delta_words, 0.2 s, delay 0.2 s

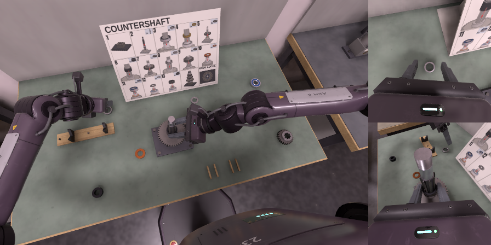R -11 606 200, -77 63 4, 5 1 100, 37. L -292 655 322, 3 87 50, 100 0 -5, 60. Base. Camera 1577, 4 94 35, 100 -5 0

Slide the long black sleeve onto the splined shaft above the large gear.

R right 1 down 8 near 1 tipaway 0 close 10 L right 1 tipaway 0 B500500500
